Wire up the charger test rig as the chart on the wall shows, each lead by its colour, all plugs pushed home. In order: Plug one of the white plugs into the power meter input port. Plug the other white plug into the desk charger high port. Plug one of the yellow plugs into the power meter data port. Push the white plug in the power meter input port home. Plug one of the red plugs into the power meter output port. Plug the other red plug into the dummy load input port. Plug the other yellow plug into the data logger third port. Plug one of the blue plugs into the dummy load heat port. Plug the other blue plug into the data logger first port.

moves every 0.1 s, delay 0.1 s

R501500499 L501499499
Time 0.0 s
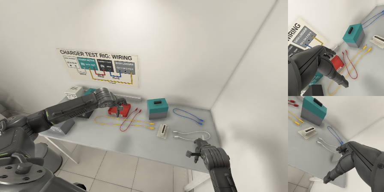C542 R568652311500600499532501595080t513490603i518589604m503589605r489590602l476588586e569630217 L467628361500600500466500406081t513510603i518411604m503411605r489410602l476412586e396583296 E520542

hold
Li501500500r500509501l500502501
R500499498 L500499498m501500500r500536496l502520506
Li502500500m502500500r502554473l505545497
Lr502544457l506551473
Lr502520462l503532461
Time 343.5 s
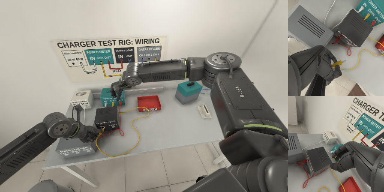C543 R464603357483597486430498572015t513526604i520553605m505554605r492534555l482532550e561548330 L450626319584551516554418478002t514472590i515453592m505462553r491464547l482465542e388589242 E477543

B505525504
B504517503
B502509502
hold
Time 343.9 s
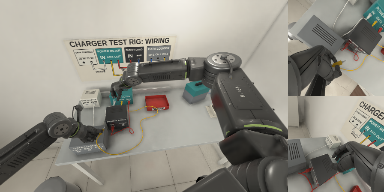C543 R464603357483597486430498572015t513526604i520553605m505554605r492534555l482532550e562548330 L450626319584551516554418478002t514472590i515453592m505462553r491464547l482465542e389589242 E477543

hold
hold
hold
hold
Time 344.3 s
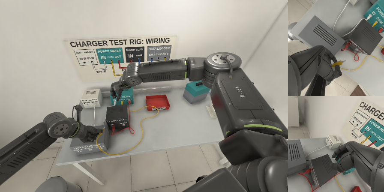C543 R463603357482597486430498572015t513526604i520553605m505554605r492534555l482532550e560548329 L450626319584552515554419478002t514472590i515453592m505462553r491464547l482465542e387589241 E477543

R497502495501499500500 L499501497500499499500
R495505489502497500500 L499503494499497497500e496497495
R490511480503493499500 L499506487498494495500
R485518470505489499500 L497509481497491492500
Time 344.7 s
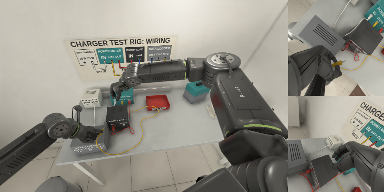C543 R463604356483598487429497571015t513526604i520553605m505554605r492534555l482532550e560548330 L450627319585551516553418479002t514472590i515453592m505462553r491464547l482465542e387589241 E477543

R478526461506486498500 L495513475496488489500
R474531455508483498500 L493516471495485487500t500494497i501506497
R473533452508482498500 L494517468495484486500i501505497
R473533451508481498500 L496518467495483486500i501506497
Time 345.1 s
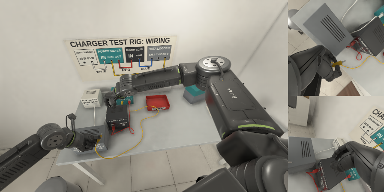C543 R455613343487599492418494557015t513526604i520553605m505554605r492534555l482532550e552554331 L448631311587540527544411491002t514472590i515453592m505462553r491464547l482465542e383590228 E477543

R473533450508481498500e465519500 L498518469495484486500
R472533451508482499500e464518499 L498518472495484487500
R474533457508484499500e465521497 L498521477495486488500
R479535465506487499500e469525495 L498524482496489490500i501505497
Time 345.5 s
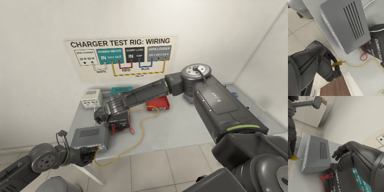C543 R447624329490600498409492540015t513526604i520553605m505554605r492534555l482532550e544559331 L447637302586529541531405502002t514472590i515453592m505462553r491464547l482465542e382591219 E477543

R486537478504491499500e477527494 L498528490497492492500
R492539488502495500500e485527494 L498533497498495495500
R498533495 L498536504
R500523498 L498536509499498499500i501506497
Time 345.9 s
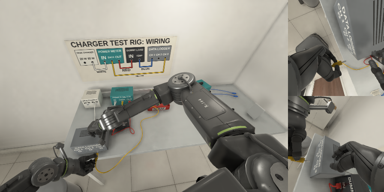C543 R441638320492600502404491527015t513526604i520553605m505554605r492534555l482532550e535569329 L446647299584522549520402509002t514472590i515453591m505462553r491464547l482465542e384594214 E477543

R501513498 L498532512t501493497i501507497
R502509498 L498526512t501492496i501508496
R501509499 L498517509500500501500t501490495i502509495
L498509505t501489495i502510494
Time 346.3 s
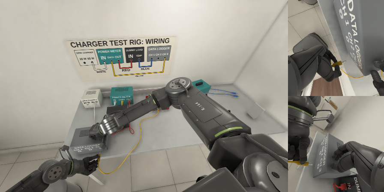C543 R440641320491600503404491527013t511527603i520553605m505554605r492534555l482532550e534571329 L444657303584521550519402510002t514472590i515453592m505462553r491464547l482465542e386599217 E477543

Rt502497501 Lt501491496i502509495
Rt502496502 Lt501494497i500506497
Rt503496502 Lt502495498i499505498
Rt503495502
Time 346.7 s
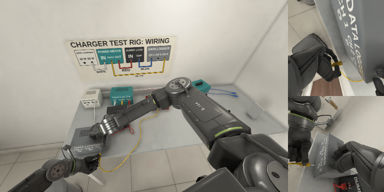C543 R440641320491600503404491527013t511528603i520553605m505554605r492534555l482532550e534571330 L444659304584522550520402510002t513472590i518454592m505462553r491464547l482465542e387600218 E477543

Rt503495502
Lt501494497i500505497
Rt503494502 L499500501
Rt503494503
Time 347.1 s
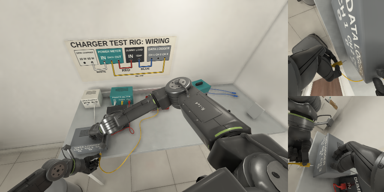C543 R440641320492600503404491527013t512527603i520553605m505554605r492534555l482532550e534571329 L444659304584522550520402510002t514473590i516453592m505462553r491464547l482465542e387600218 E477543

Rt504493503
hold
hold
Rt504492502
hold
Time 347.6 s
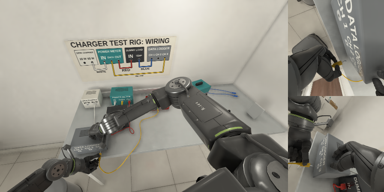C543 R440640320492600503404491527014t512527605i520553605m505554605r492534555l482532550e534570330 L444659304584522550520402510002t514472590i515453592m505462553r491464547l482465542e387600219 E477543

Rt504491502 L499499502
L499499504500499500500
L499498506
L499498508500498500500
Rt505490501 L499499507
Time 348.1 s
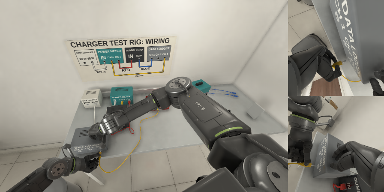C543 R440640320492600503404491527014t512527605i520553605m505554605r492534555l482532550e534570330 L443659305583522551520402510002t514472590i515453592m505462553r491464547l482465542e387600219 E477543

hold
hold
Rt505490502
L500499500
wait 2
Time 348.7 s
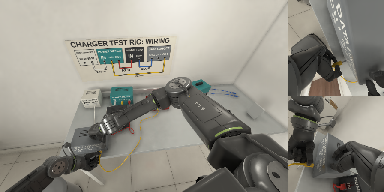C543 R440640320492600503404491527015t512526604i520553605m505554605r492534555l482532550e534570329 L443658307583522552520402510002t514472590i515453592m505462553r491464547l482465542e388600220 E477543

L500500501
Rt505489503 L500500502501499500500
L500500503
L500500503
L500500503
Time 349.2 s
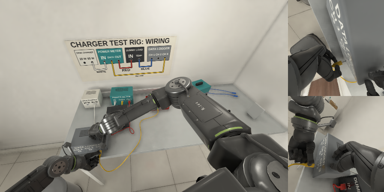C543 R440640320491600503404491527014t512526604i520553605m505554605r492534555l482532550e534570329 L443658307582522552520402510002t514472590i515453592m505462553r491464547l482465542e388600220 E477543

L500500503
Rt505488502
L500499502
hold
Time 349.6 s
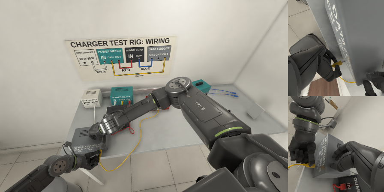C543 R440640320492600503404491527014t512526604i520553605m505554605r492534555l482532550e534570329 L443658308582522553520402509002t514472590i515453592m505462553r491464547l482465542e388601221 E477543

hold
Li501507496
Rt506488502 Lt501493497i501508496
Lt501491496i502509495
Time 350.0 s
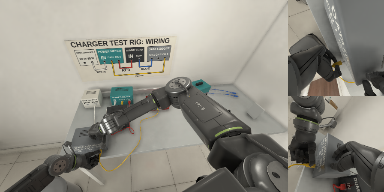C543 R440640320492600503404491527015t512526604i520553605m505554605r492534555l482532550e534570329 L443658309582522553520402509002t514472590i515453592m505462553r491464547l482465542e388601221 E477543

Rt506487502 Lt501490495i502510494
Lt502484492i503515490m500500501l500500501
R501511499 L501500502t503479488i503519485
L500500503t503479487i503520484
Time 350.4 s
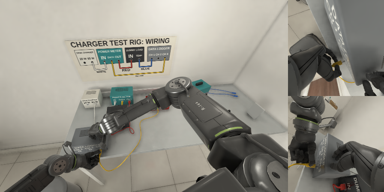C543 R440640320492600503404491527015t512526605i520553605m505554605r492534555l482532550e534570329 L443658309582522553520402510002t514472590i517453592m505462553r491464547l482465543e388601221 E477543

L500500504t504479487i504521484
L500500506m500500499
L500500508
L500501509
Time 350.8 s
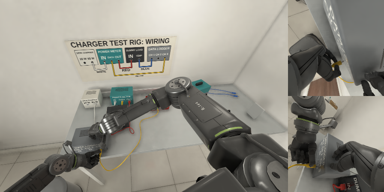C543 R440640321492600503404491527015t512526604i520553605m505554605r492534555l482532550e533570330 L443658310582522553520402509001t513471590i516453592m505462553r491464547l481465543e389601222 E477543

L499500509
L499500509
L500500509
Rt507487501 L500500509
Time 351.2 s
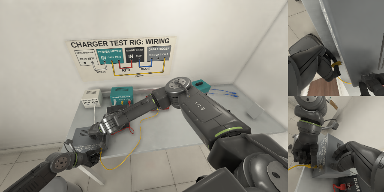C543 R440640321492600503404491527015t512526604i520553605m505554605r492534555l482532550e534570330 L443659312582522552519402510000t511471590i515453592m505462552r491464547l481465543e389602224 E477543

hold
hold
Rt508488502 L500500507500500500500
Rt508488503 Lt508479487
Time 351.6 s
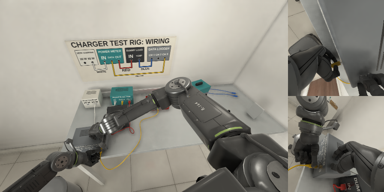C543 R440641321492600503404491527015t512526603i520553605m505554605r492534555l482532550e533571330 L443659312582522553519402510000t510471589i515453592m505462552r491464547l481465543e389602224 E477543

hold
Rt509488503
Rt509488503 L500499507499500500500
R501511500 L500499508497500500500
L500499509496500499500
R501512500t510488502 L500499508495500499500
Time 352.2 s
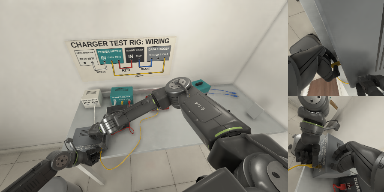C543 R440641321491600503404491527015t512526604i520553605m505554605r492534555l482532550e534571330 L443658313582523552519403512000t510470590i516453592m505462552r491464547l481465543e389602225 E477543

L500499508
R500512499t509489502 L500498508t509479487
hold
Lt507480487
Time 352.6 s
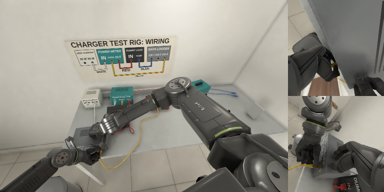C543 R440641321492600503404491527015t512526603i520553605m505554605r492534555l482532550e533571330 L443658313582524551519403516000t510470589i516453592m505462552r491464547l481465543e390602227 E477543

Rt510489503
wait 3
L499499508
L499499509
L499499510
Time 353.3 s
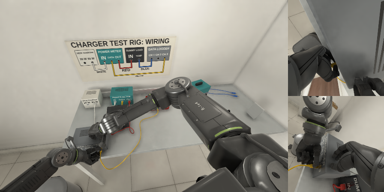C543 R440640321492600503404491527015t512526604i520553605m505554605r492534555l482532550e533570330 L443658314582524551518403516000t509470589i515453592m505462552r491464547l481465543e390602227 E477543

Rt510489502 L499499511
hold
hold
hold
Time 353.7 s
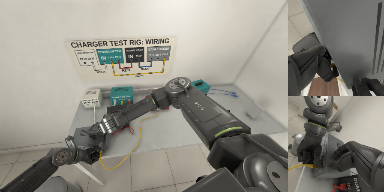C543 R440640321492600503404491527014t512526604i520553605m505554605r492534555l482532550e533571330 L442658314582524551518403516000t508470589i515453592m505462552r491464547l481465543e390602228 E477543

hold
L499500508
L500500506
Rt510489502 L500500503
L500501501
L501501499
Rt509489502
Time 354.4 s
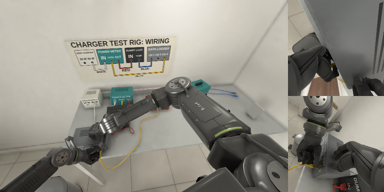C543 R440640321492600503404491527015t512526604i520553605m505554605r492534555l482532550e533570330 L443658313582524552518403516000t508470589i516453592m505462552r491464547l481465543e390602227 E477543

L501500499
hold
Rt508490502
Rt507490502
hold
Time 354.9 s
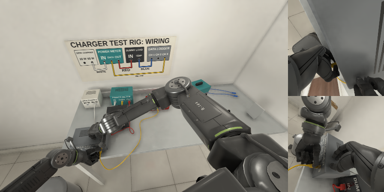C543 R440640320492600503404491527015t513525604i520553605m505554605r492534555l482532550e533570329 L443658312582524551519403515000t510470589i516453592m505462552r491464547l481465543e389602225 E477543

hold
L501500499
Rt506491502 L501500498
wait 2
L500499499t504484491i503516489
L500499500t501494497i501506497
Rt505491502 Lt500501500i499500500
Li500499500
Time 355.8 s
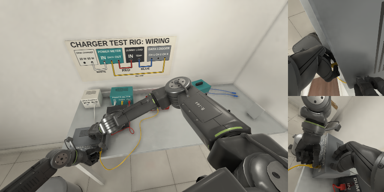C543 R440640320492600503404491527015t513526604i520553605m505554605r492534555l482532550e533570329 L443658312582524551519403515001t510471589i516452593m505462552r491464547l481465543e389601225 E477543

Lt501502500i500499499
Lt500502500i500499499
Rt505491502 Lt501505500i500495499m500500502r500501501l500500501
Lt502504501i499495500m500501505r500501504
Lt503501501i499496500m500502506r500501503l500501503
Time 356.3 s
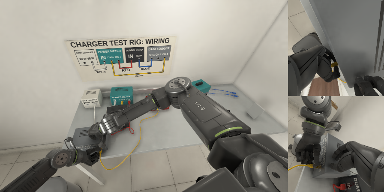C543 R440640320492600503404491527015t512526604i520553605m505554605r492534555l482532550e533570329 L443658312582524551519403515007t511475589i515448592m505463554r491465548l481465544e389601225 E477543

L498499499t503499501i499499500m500501506r501502503l501502505
L496499497m500500505r500500502l501502503
L492498493m500499504r500500502l501500502e494493495
L489498490t501501500r500500502l500500501
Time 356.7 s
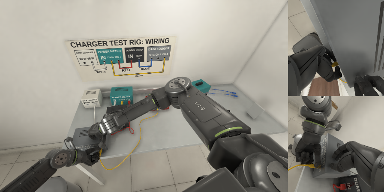C543 R440640320492600503404491527015t512526604i520553605m505554605r492534555l482532550e533570329 L442658312582524551519403515008t514475591i515446592m505464560r492466552l482467548e389601225 E477543

L487498488
L487498488r500500502l500501502
L489498490l501500501
L492498494r500500502l501500501
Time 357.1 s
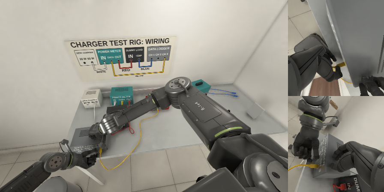C543 R440640320492600503404491527015t512526604i520553605m505554605r492534555l482532550e533570330 L439657308582524551519403515009t514476591i515446592m505463562r492466554l482467549e386598222 E477543

L495499497
Rt504491502
hold
hold
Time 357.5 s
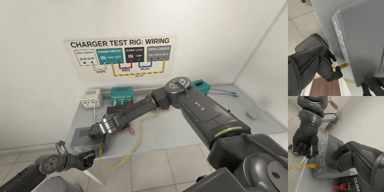C543 R440640320492600503404491527015t512526604i520553605m505554605r492534555l482532550e533570330 L437656307582524551519403515009t514476591i515446592m505463562r492466556l482467550e385597220 E477543

hold
hold
L500501500
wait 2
R501504499 L498493498
R501495499 L497483496
R502479499500501501500 L495467492
R506463498499503501500t503493501e509478505 L496453490500501502500
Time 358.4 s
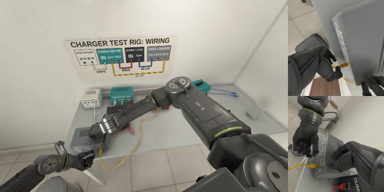C543 R440640320492600502404492527018t514523605i520553605m505554605r492534555l482532550e535569329 L437653305582524551518403516009t514476591i515446592m505463562r492466556l482467550e385595217 E477543

R514462499497508502500t499502499e515480505 L497443490501502506500
R522471500494513502500t497506499i500501500 L496442495503504510500i500499500
R527482502492517503500 L486453503504505515500
R530488504491519502500 L476468511504506518500
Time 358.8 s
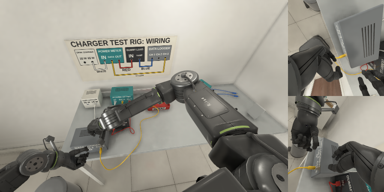C543 R445628320490599499407491537019t514522605i520554605m505554605r492534555l482532550e542564331 L435635303581529550526404513009t514476591i514445592m505463562r492466556l482467550e380585215 E477543

R530491505491520502500 L466481516504506520500
R531493505491520502500m500501500 L460487518505506521500t500501500
R531493504491520502500 L458489519505506521500
R533493504490520502500i500501500e530502497 L458489520505506522500i500499500
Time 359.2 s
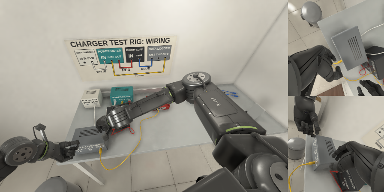C543 R453626321487599492417493555017t513524605i520554605m505554605r492534555l482532550e550566330 L425629307577543547545411507010t514476591i515445592m505463563r492466556l482467550e378582216 E477543

R533493504490520502500e529501496 L459489522505506522500
R533493504490520502500t500499499m500501500e529500495 L459490522505506522500
R533493504491520502500e529500494 L459490522505506522500
R533494505491520502500e529500493 L460491521505506522500t500501500
